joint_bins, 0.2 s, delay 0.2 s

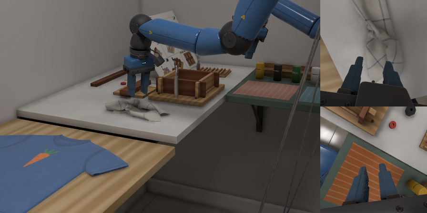R joints 14 -21 135 0 -96 125, 345 -284 152, 29 -8 -95, 62 -74 25, 22. L joints -5 21 78 3 -91 -21, 592 157 90, 13 -7 -99, -45 -89 0, 40. Torso joints 789. Base. Camera -119 1388 506, 43 -85 -32, -89 -45 -1

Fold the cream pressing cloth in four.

128 128 128 128 128 128 60 128 118 139 122 118 84 110 128 128 128 128
